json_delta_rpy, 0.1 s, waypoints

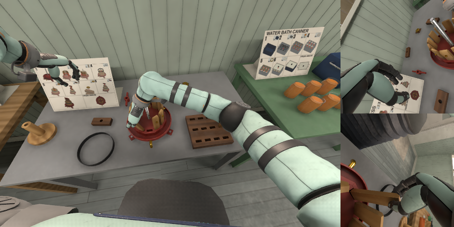R 388 194 195, 27 45 -85, -95 27 -16, 7, tips 12 30 104, 20 49 105, 6 49 105. L 436 386 366, 7 19 -98, -93 37 0, 27, tips 13 -20 104, 20 -59 105, 5 -59 105. Base. Camera 112 9 645, 59 5 -81, 7 -100 0

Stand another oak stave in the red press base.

{"right": {"position": {"x": 16.8, "y": -14.1, "z": -2.4}, "rotation": {"roll": 5.5, "pitch": 7.1, "yaw": 0.6}, "grip": 0.00, "thumb": {"thumb_x": 1.0, "thumb_y": 13.9, "thumb_z": -4.9}, "index": {"index_x": -1.5, "index_y": -7.5, "index_z": -3.0}, "middle": {"middle_x": -0.8, "middle_y": -6.9, "middle_z": -3.2}}, "left": {"position": {"x": 0.4, "y": 0.0, "z": -0.1}, "rotation": {"roll": 0.1, "pitch": 0.2, "yaw": -0.1}, "thumb": {"thumb_x": 0.1, "thumb_y": 0.2, "thumb_z": 0.0}, "index": {"index_x": 0.0, "index_y": 0.9, "index_z": 0.0}, "middle": {"middle_x": 0.0, "middle_y": -0.1, "middle_z": 0.0}}, "base": {"forward": 0.0, "left": 0.1, "turn_left": 0.0}}
